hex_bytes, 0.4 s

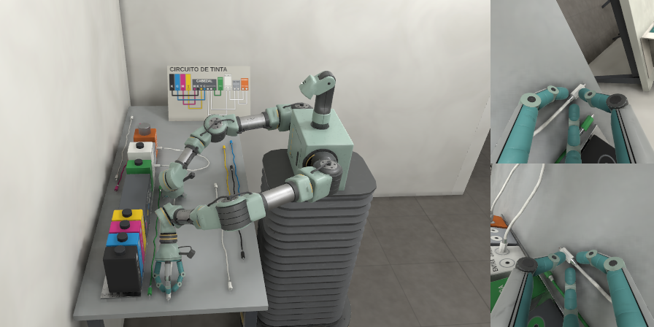R -253 1165 1480, -7 76 64, 7 65 -76, 21, tips 0 -20 147, 16 6 145, -17 6 145. L -203 1165 964, 6 77 -64, 8 -64 -76, 21, tips 0 20 147, 17 -6 145, -16 -6 145. Base. Camera 1181, 3 56 83, 100 -4 0

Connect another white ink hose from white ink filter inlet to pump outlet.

8077FC8017F780580CCD880080080081283981A80282E80F7FB7FF806800800800FFF80080080072F8867A18D588A7A1800800800
